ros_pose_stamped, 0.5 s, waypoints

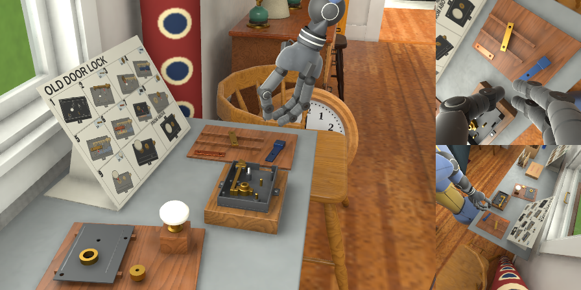R 583 -266 139, 36 -1 -93, -89 -30 -34, 11, tips 0 -17 177, 15 16 178, -15 16 178. Base. Camera 760 706 580, -4 -88 -47, -100 4 0
pose: {position: {x: 0.5834, y: -0.2656, z: 0.1385}, orientation: {x: -0.791, y: 0.583, z: -0.151, w: 0.105}}
gripper: {position: 0.0108}
thumb: {thumb_x: 0.0000, thumb_y: -0.0173, thumb_z: 0.1767}
index: {index_x: 0.0152, index_y: 0.0159, index_z: 0.1781}
middle: {middle_x: -0.0152, middle_y: 0.0161, middle_z: 0.1780}
base: {forward: 0.0000, left: 0.0000, turn_left: 0.000}

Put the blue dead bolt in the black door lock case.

pose: {position: {x: 0.5579, y: -0.3201, z: 0.1059}, orientation: {x: -0.955, y: 0.295, z: -0.030, w: 0.011}}
thumb: {thumb_x: 0.0000, thumb_y: -0.0175, thumb_z: 0.1759}
index: {index_x: 0.0152, index_y: 0.0160, index_z: 0.1782}
middle: {middle_x: -0.0152, middle_y: 0.0155, middle_z: 0.1782}
